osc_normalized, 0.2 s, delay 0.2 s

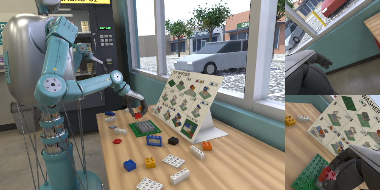R 305 -409 75, 0 0 -100, 90 -44 0, 26, tips 15 27 124, 21 67 125, 4 68 125. L 396 104 242, 0 0 -100, -100 0 0, 96, tips 15 12 123, 21 -106 124, 4 -106 125. Base. Camera -249 -1079 385, 65 72 -24, 73 -68 -7

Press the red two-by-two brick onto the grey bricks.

[-0.006, -0.104, -0.071, -0.005, -0.007, 0.014, 0.78, 0.000, -0.008, 0.007, 0.000, 0.006, 0.003, 0.000, 0.006, 0.006, 0.000, 0.000, 0.000, 0.000, 0.000, 0.000, -1.00, 0.000, 0.000, 0.000, 0.000, 0.000, 0.000, 0.000, 0.000, 0.000, 0.000, 0.000, 0.000]
